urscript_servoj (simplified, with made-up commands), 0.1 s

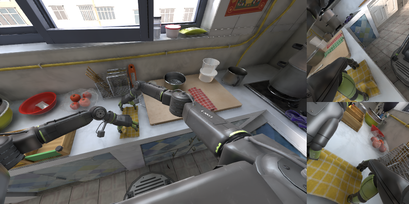R joints 68 1 -80 33 102 -54 -59, 598 35 16, 0 0 -100, 22 97 -1, 82, tips 15 -2 124, 24 95 125, 7 95 126, -10 40 66, -21 39 60. L joints 67 36 -94 92 103 -45 -53, 424 52 16, 0 -4 -100, 9 100 -4, 82, tips 15 2 124, 24 -95 125, 7 -95 125, -10 -40 66, -22 -39 60. Torso joints 422. Base. Head -15 48. Camera 100 -19 609, 64 -17 -74, -26 -97 0
right: servoj([1.1912, 0.0161, -1.3886, 0.5676, 1.7728, -0.9372, -1.0294])
right: rq_move(38)
right: set_thumb([0.015, -0.002, 0.124])
right: set_index([0.024, 0.095, 0.125])
right: set_middle([0.007, 0.095, 0.126])
right: set_ring([-0.010, 0.040, 0.066])
right: set_little([-0.021, 0.039, 0.060])
left: servoj([1.1751, 0.6362, -1.6372, 1.6029, 1.7899, -0.7825, -0.9305])
left: rq_move(36)
left: set_thumb([0.015, 0.002, 0.124])
left: set_index([0.024, -0.095, 0.125])
left: set_middle([0.007, -0.095, 0.125])
left: set_ring([-0.010, -0.040, 0.066])
left: set_little([-0.022, -0.039, 0.060])
set_torso([0.422])
set_base([0.000, 0.000, 0.0000])
set_head([-0.2621, 0.8373])

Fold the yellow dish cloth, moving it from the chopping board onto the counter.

right: servoj([1.1984, -0.0003, -1.3955, 0.5432, 1.7668, -0.9491, -1.0259])
right: set_middle([0.006, 0.095, 0.126])
right: set_ring([-0.010, 0.040, 0.067])
right: set_little([-0.021, 0.038, 0.059])
left: servoj([1.1611, 0.6428, -1.6231, 1.5998, 1.8102, -0.7804, -0.9679])
left: rq_move(44)
left: set_thumb([0.015, -0.001, 0.125])
left: set_middle([0.007, -0.096, 0.125])
left: set_little([-0.021, -0.039, 0.059])
set_base([0.000, 0.000, 0.0001])
set_head([-0.2642, 0.8367])
